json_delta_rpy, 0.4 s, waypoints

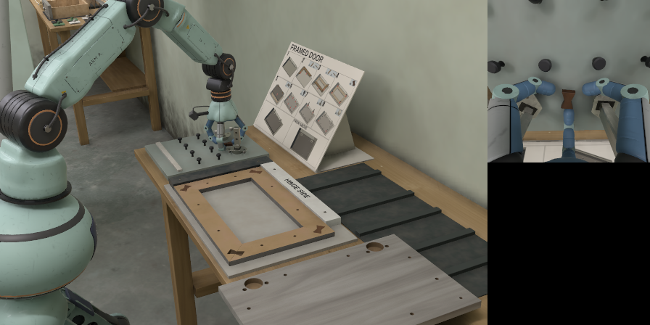R 507 233 0, 0 0 -100, 53 85 0, 45, tips 0 -31 133, 26 15 133, -26 15 133. Base. Camera -71 -1340 699, 34 84 -41, 92 -40 -5

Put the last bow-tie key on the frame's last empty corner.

{"arm": {"position": {"x": 0.0, "y": -0.1, "z": -0.9}, "grip": 0.24, "thumb": {"thumb_x": 0.0, "thumb_y": 6.5, "thumb_z": 0.0}, "index": {"index_x": -3.6, "index_y": -3.1, "index_z": -0.1}, "middle": {"middle_x": 4.0, "middle_y": -2.8, "middle_z": 0.0}}, "base": {"forward": 0.0, "left": -0.1, "turn_left": 0.0}}
